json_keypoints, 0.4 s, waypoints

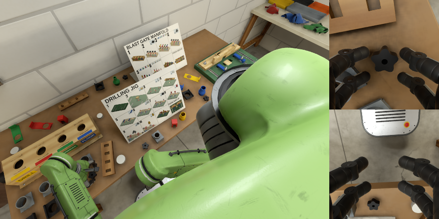R 155 -53 140, 0 0 -100, 4 100 0, 37, tips 19 -27 146, 18 26 146, -18 26 147, -18 -26 147. L 373 199 36, 0 0 -100, -83 56 0, 37, tips 19 26 146, 18 -26 147, -18 -26 146, -18 27 146. Base. Camera 84 -41 816, 40 -31 -86, -61 -79 0
{"right": {"points": [154.5, -53.1, 259.6, 153.7, -81.6, 139.6, 155.8, -24.7, 139.6], "thumb": [18.6, -26.9, 146.4], "index": [18.4, 26.0, 146.5], "middle": [-18.4, 26.3, 146.7], "ring": [-18.4, -26.0, 146.6]}, "left": {"points": [373.4, 199.5, 155.8, 349.8, 215.2, 35.8, 396.6, 183.2, 35.8], "thumb": [18.6, 26.5, 146.5], "index": [18.4, -26.2, 146.6], "middle": [-18.4, -26.3, 146.5], "ring": [-18.4, 26.6, 146.2]}, "base": [0.0, 0.0, 0.000]}

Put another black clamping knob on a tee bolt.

{"right": {"points": [154.4, -53.0, 259.7, 153.6, -81.6, 139.7, 155.7, -24.7, 139.6], "thumb": [18.6, -26.9, 146.0], "index": [18.4, 26.4, 146.6], "middle": [-18.4, 26.6, 146.8], "ring": [-18.4, -26.1, 146.3]}, "left": {"points": [371.8, 199.0, 141.8, 348.5, 214.6, 21.8, 395.1, 182.7, 21.8], "thumb": [18.6, 26.0, 146.2], "index": [18.4, -26.1, 146.4], "middle": [-18.4, -26.6, 146.5], "ring": [-18.4, 26.9, 146.2]}}
